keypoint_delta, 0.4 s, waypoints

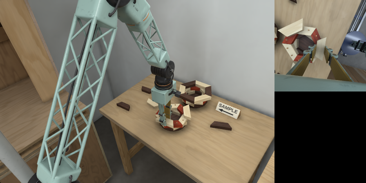R 59 821 811, 0 100 0, -58 0 -81, 36. Base. Camera 927, -8 60 80, 99 13 0

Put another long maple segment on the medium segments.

R501501501507501510490500486 B500500500
